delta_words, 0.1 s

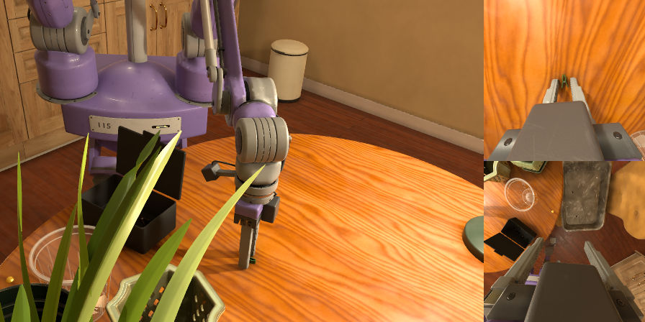R -395 240 553, 0 100 0, -99 0 -13, 80. L 60 587 619, 0 100 0, -33 0 -94, 23. Camera 600, 5 53 85, 100 -9 0

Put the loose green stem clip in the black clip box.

R right 0 L right 0 tipaway 0 open 9
